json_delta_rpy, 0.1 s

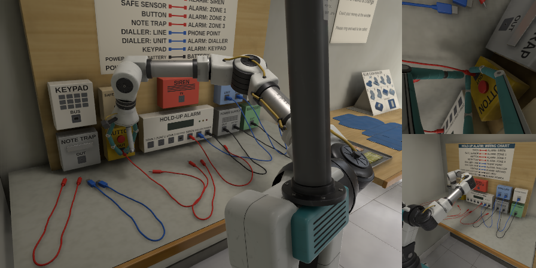R 734 -27 52, 32 -7 -95, 93 -20 32, 13, tips 0 -19 167, 10 1 200, -10 3 200. Base. Camera -79 362 495, 68 -63 -39, -66 -75 5

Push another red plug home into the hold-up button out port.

{"arm": {"grip": 0.00}}
